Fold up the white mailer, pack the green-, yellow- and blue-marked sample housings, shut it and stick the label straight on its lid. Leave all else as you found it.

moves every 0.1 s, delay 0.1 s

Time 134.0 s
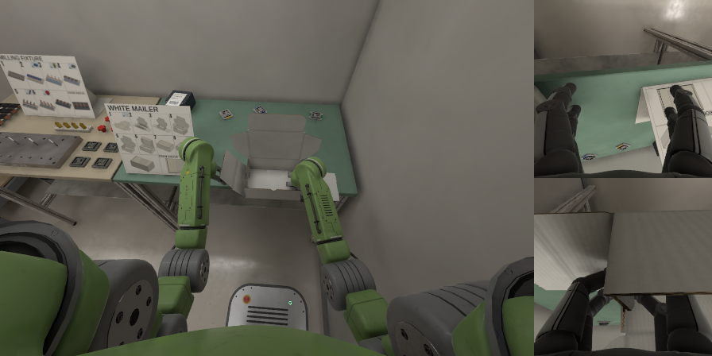C557 R535681363502590544400500505002t519502641i518520643m482507641r482492641e547630260 L440667361483593532402480507126t519574647i518426646m482426647r482574646e452630267 E504556

Rt500502500i500507502
Rt500503500i500507502
Ri500507502
Ri500507501
hold
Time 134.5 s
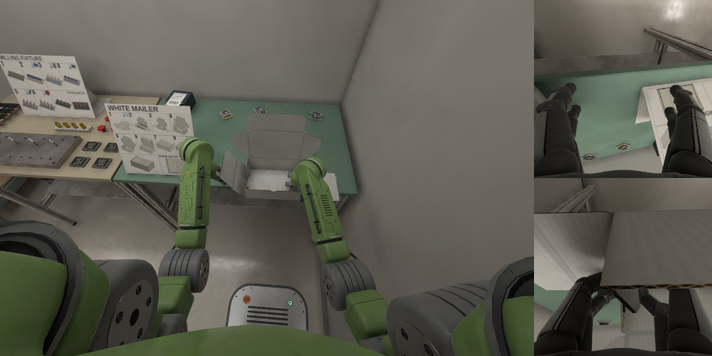C557 R535681363502590544400500505008t519505640i518529645m482507641r482492641e547630260 L440667361483593532402479507126t519574647i518426646m482426647r482574646e452630267 E504556

hold
R500502500500500496500
R500504500500500492500
R500507499499500490500i500506501
R500509498499500490500i500507501
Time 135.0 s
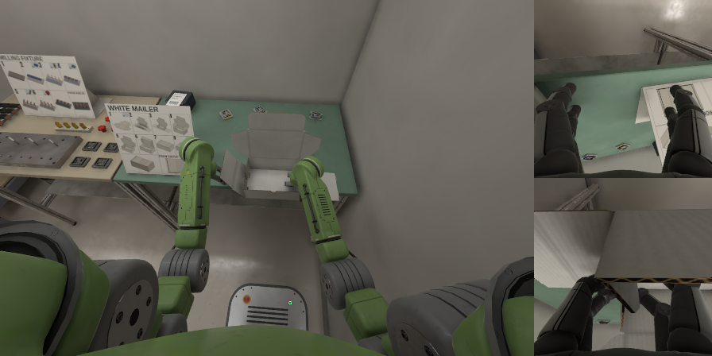C557 R535680364508590544400506505011t519506640i518533645m482507640r482492641e546630262 L440666361483593533402479507126t519574647i518426646m482426647r482574646e452630267 E504556

R501510498499500493500i500507501
Ri500507501
Ri500507501 L501500500
Ri500507501
hold
R502511498496500498500
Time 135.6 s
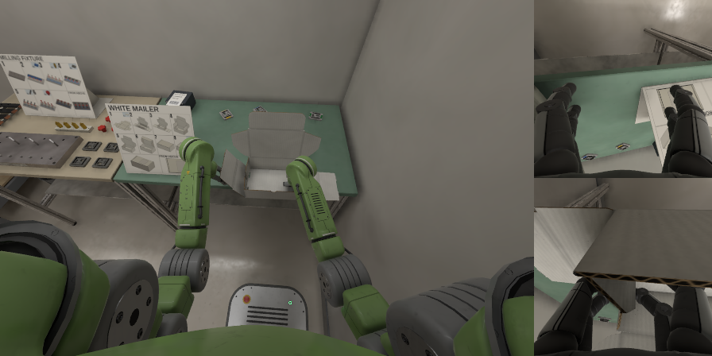C557 R535680365513589543401512505012t519506640i518534642m482507640r482492641e546630263 L440667362483593533402480507126t519574647i518426646m482426647r482574646e452630268 E504556

R502511499492500498500
R502512500489500499500
R502512499489500499500
hold
hold
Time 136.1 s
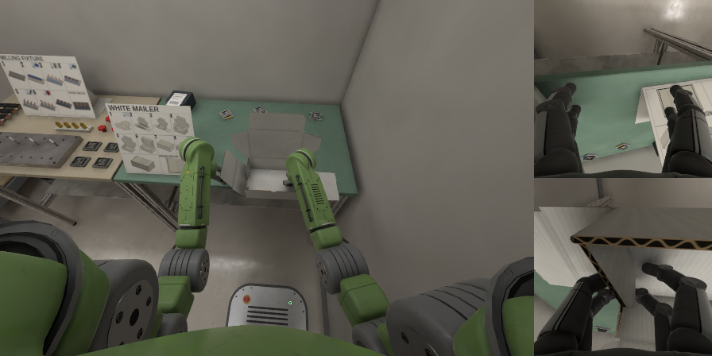C557 R535681365513594532401512504012t519506640i518534641m482507640r482492640e544627270 L440667362483593533402480507126t519574647i518426646m482426647r482574646e452630268 E504556

R502510497498499498500
hold
hold
R502511497 L506489496497498496500
R502512497 L511479492494497493500
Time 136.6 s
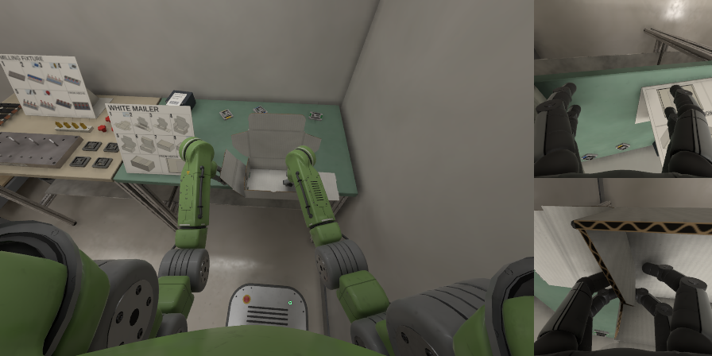C557 R535681365513594531401513503012t519506640i518534641m482507640r482492640e544626271 L440667361483593532402480507126t519574647i518426646m482426647r482574647e452629268 E504556

L515475493493497492500
L518477496492498492500
L521480501491498493500
L523482506491499495500
L523484512489500495500
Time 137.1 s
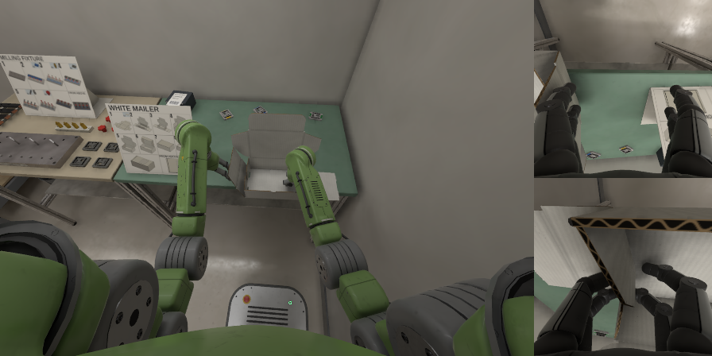C557 R535681365513594531401513503012t519506640i518534641m482507640r482492640e544626271 L449655359495598519400494504126t519574647i518426646m482426647r482574646e453619277 E504556

L520486516487500494500m500499499
L513491512491500496500
hold
R503512496 Li500499500m500499500
hold
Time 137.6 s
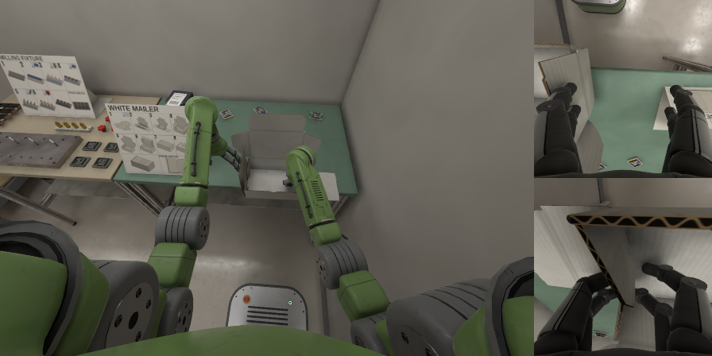C557 R535681365513594531401513503012t519506640i518533641m482507640r482492640e544626270 L456651363500600505400500504126t519574647i518427647m482426646r482574646e454611286 E504556

hold
hold
L501500501
L502500501
hold
hold
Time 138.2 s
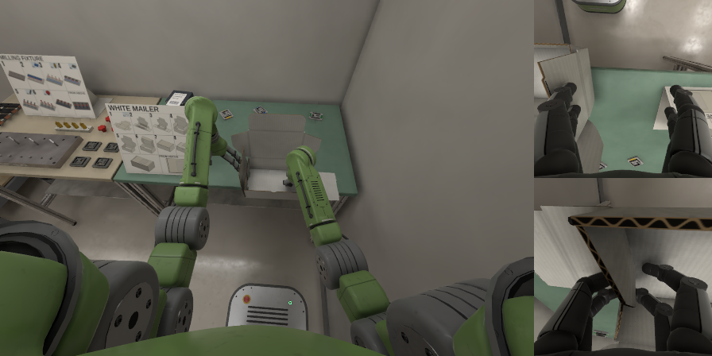C557 R535681365513594531401512503012t519506640i518534641m482507640r482492640e545626271 L456651364501600506400500505126t519574647i518426647m482426647r482574646e454611287 E504556

hold
L515501501497500494500t500494500i500505500m500505500r500494500
L529502502495500488500t500488500i500511500m500511500r500488500
L535503502495500488500t500489500i500511500m500511500r500488500
L535505501497500490500t500491499i500510499m500510499r500489499
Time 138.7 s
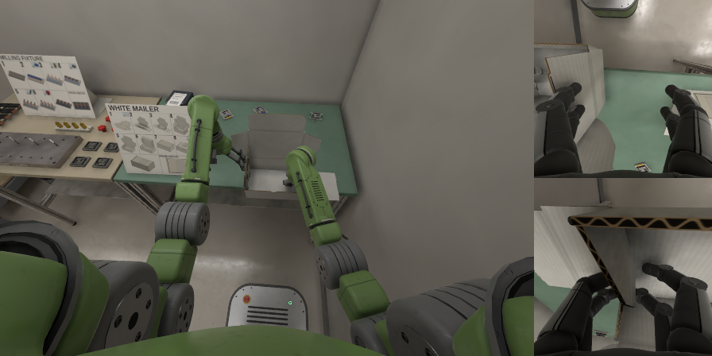C557 R535681365513594531401513503012t519506640i518534641m482507640r482492640e545626271 L466651364512599500401512504110t519564647i518438647m482437647r482563647e455608290 E504556

L534508499499500493500t500494500i500509499m500510499r500489500
L533511498500500495500t500495500i500510499m500510499r500488500
L530516498500500497500t500494500i500511500m500511500r500488500
L526522499500500497500t500493500i500505500m500510500r500488500
L520527499500500497500t500492500i500505500m500505500r500495500
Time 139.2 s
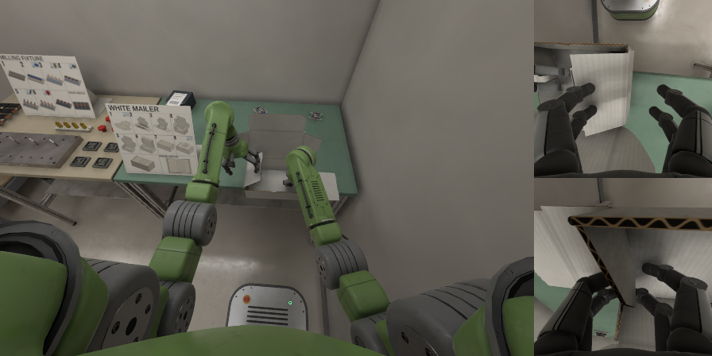C557 R535681365513594531401512503012t519506640i518534641m482507640r482492640e544626271 L481658364521598499402521504082t518553647i518455647m482455647r482546647e458611289 E504556

L514530499500500497500t500491500i500504500m500504500r500495500
L506533499500500497500t500490500
R502512496499500498500 L501532500500500497500t500499500i500507500m500507500r500492500
L499522500t500494499i500516498m500515498r500484498
Lt500494499i500516498m500517498r500484498
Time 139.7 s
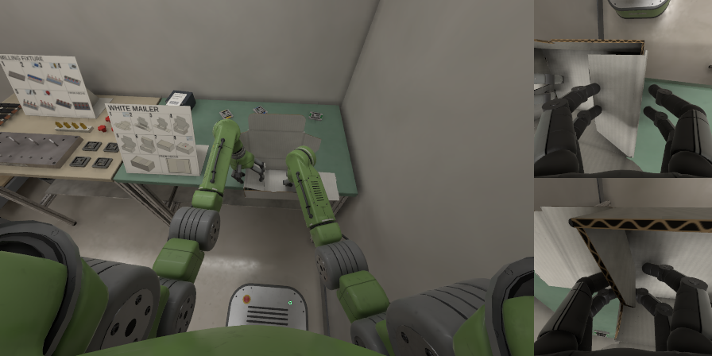C557 R535681365513594531401512504012t519506640i518534641m482507640r482492640e544626271 L485673364526596499404526504064t518544647i518464646m482464646r482535646e458618289 E504556

Lt500497500i500495501m500495501r500506501
Li500488501m500488501r500509501
Li500486501m500486501r500510500
Lt500501500i500491500m500491500r500504500
Lr500501500
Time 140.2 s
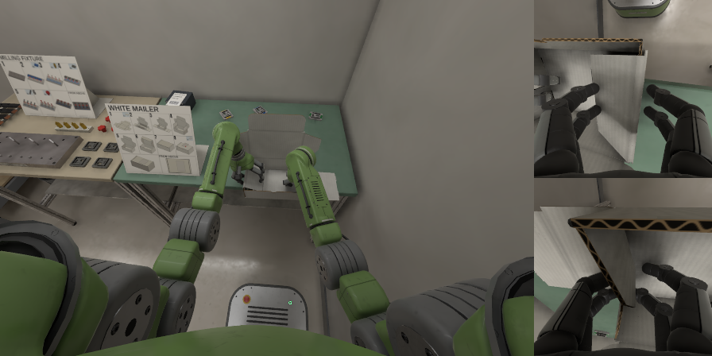C557 R535681365513594531401512504012t519506640i518534641m482507640r482492640e544626271 L484673364526597499404526504068t518541647i518456647m482456647r482542647e458618288 E504556

Lr500499500
Li500499500m500500501
L500501500500500501500t500495500i500499500m500499500r500495500
L499503501500500503500
L498504501500500505500t500495500r500495500
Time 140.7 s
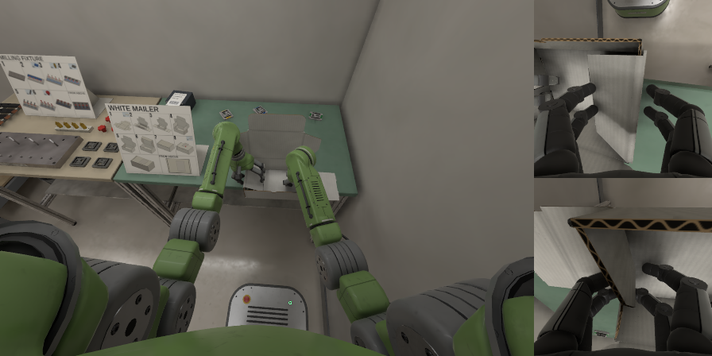C557 R535681365513594531401512504012t519506640i518534641m482507640r482492640e544626271 L484674364525597499403525504068t518537647i518453647m482453647r482539647e459618288 E504556

L497504501501500507500t500495500r500495500
L497503501501500507500t500495500r500495500
L498504502500500506500t500495500r500495500
L498504502500500506500t500495500r500495500
L497504502500500507500t500495500r500495500
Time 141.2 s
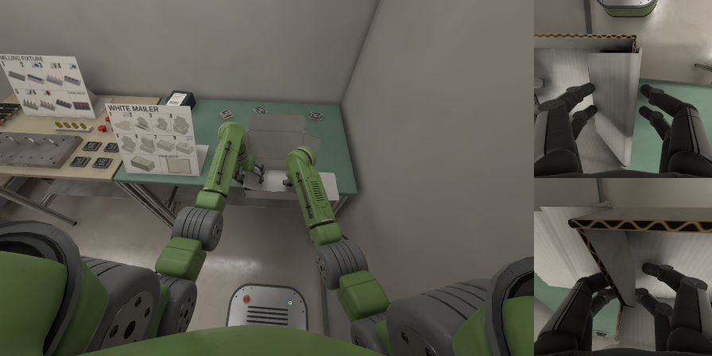C557 R535681365513594531401512504012t519506640i518534641m482507640r482492640e544626271 L482676364514599499401514504061t518530647i518453647m482452646r482532647e460618289 E504556

L497504501501500507500t500495500r500495500
L497504502501500506500t500495500r500495500
L497504502500500506500t500495500r500495500
L497505502500500506500t500495500r500495500
L497504501500500506500t500495500r500495500
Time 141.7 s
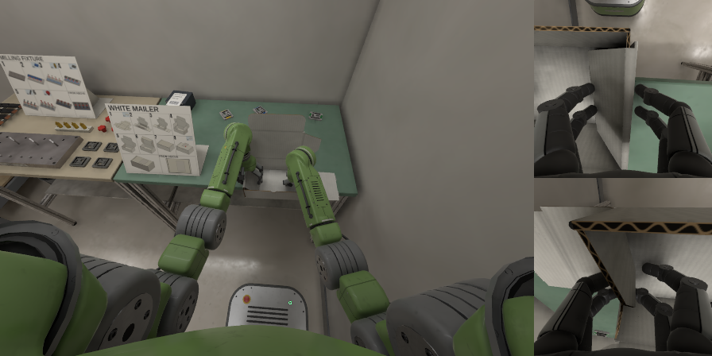C557 R535681365513594531401512504012t519506640i518534641m482507640r482492640e544626271 L480678365503600500400503505054t518522647i518452647m482452646r482525647e462618290 E504556

L499502501t500495500r500495500
Lt500495500r500495500
Lt500495500r500495500
Lt500495500r500495500
Lt500495500r500495500
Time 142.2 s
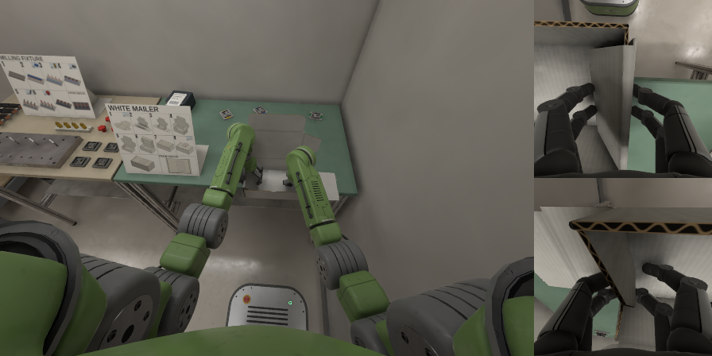C557 R535681365513594531401512504012t519506640i518534641m482507640r482492640e544626271 L480678365500600500400500505046t518514647i518452647m482452646r482517647e463618291 E504556

Lt500495500r500495500
Lt500500499r500495500
Lt500501499r500494500
Lr500494500
Lt500494498i500507500m500508500r500493497
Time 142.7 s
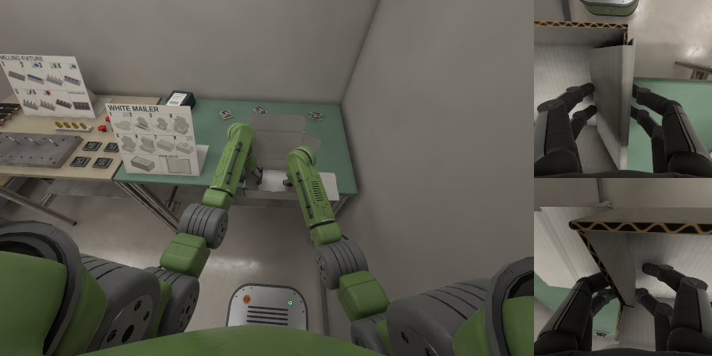C557 R535681365513594531401512504012t519506640i518534641m482507640r482492640e544626271 L480678365500600500400500505045t518513646i518452647m482452646r482512648e463618291 E504556

Lt500484494i500524498m500524498r500479489
Lt500476488i500539492m500539492r500467479
L502500500t500476486i500537490m500537490r500465476
Lt500479488i500527491m500527491r500468479
Lt500482492r500473484
